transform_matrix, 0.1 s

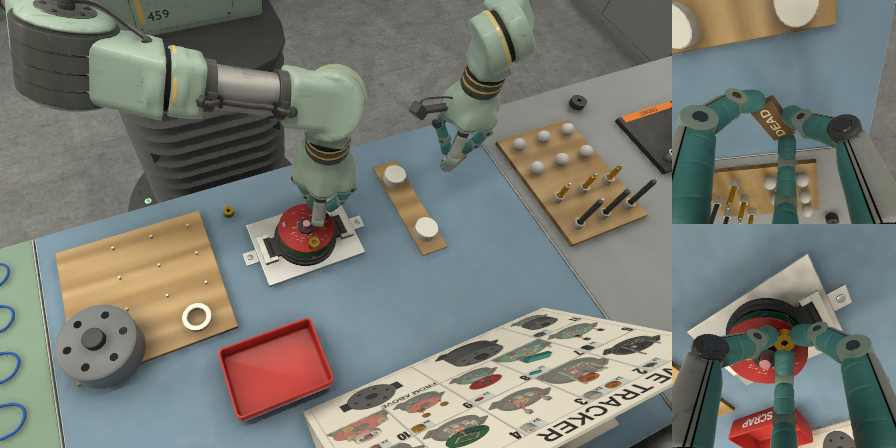R 474 103 65, 0 0 -100, 88 48 0, 13, tips 0 -14 146, 14 7 146, -11 7 145. L 454 357 80, 0 0 -100, -94 -35 -1, 27, tips 0 7 146, 27 -12 148, -26 -11 148. Base. Camera 845 -93 721, -44 27 -86, 40 91 8
right matrix: -0.480 0.877 -0.001 0.474 0.877 0.480 0.003 0.103 0.003 0.001 -1.000 0.065; gripper: 0.013; thumb: 0.000 -0.014 0.146; index: 0.014 0.007 0.146; middle: -0.011 0.007 0.145
left matrix: 0.351 -0.936 0.005 0.454 -0.936 -0.351 0.003 0.357 -0.001 -0.005 -1.000 0.080; gripper: 0.027; thumb: 0.000 0.007 0.146; index: 0.027 -0.012 0.148; middle: -0.026 -0.011 0.148
base: 0.000 0.000 0.000

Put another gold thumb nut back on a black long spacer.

right matrix: -0.480 0.878 -0.001 0.474 0.878 0.480 0.003 0.102 0.003 0.001 -1.000 0.060; gripper: 0.000; thumb: 0.000 -0.007 0.142; index: 0.005 0.001 0.141; middle: -0.004 0.002 0.141
left matrix: 0.351 -0.936 0.005 0.454 -0.937 -0.351 0.003 0.357 -0.001 -0.005 -1.000 0.080; gripper: 0.011; thumb: 0.000 0.005 0.145; index: 0.005 -0.007 0.141; middle: -0.005 -0.006 0.140
